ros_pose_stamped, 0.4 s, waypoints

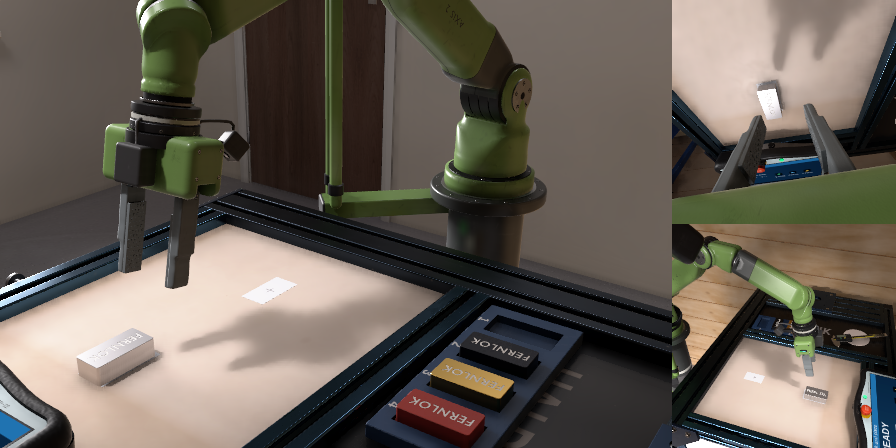R 353 -456 95, 17 -15 -97, 64 77 -1, 50. Camera 1041 -376 431, -91 13 -39, 14 99 0
pose: {position: {x: 0.3532, y: -0.4556, z: 0.0949}, orientation: {x: 0.340, y: 0.934, z: -0.043, w: 0.106}}
gripper: {position: 0.0501}

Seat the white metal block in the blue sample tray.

pose: {position: {x: 0.3520, y: -0.4947, z: 0.0471}, orientation: {x: 0.379, y: 0.916, z: -0.051, w: 0.122}}
